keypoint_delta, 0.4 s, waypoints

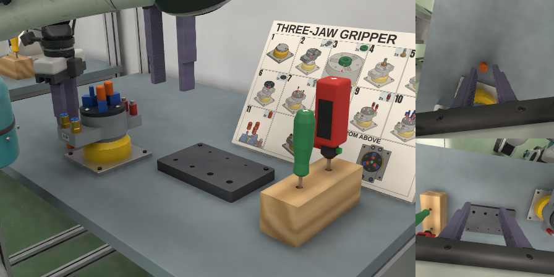R -62 184 728, 0 100 0, -70 0 72, 60. L -329 359 1011, -2 100 2, 27 -2 96, 33. Base. Camera 414, -1 37 93, 100 3 0

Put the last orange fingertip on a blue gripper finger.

L501531500496500497496499497 B500500500
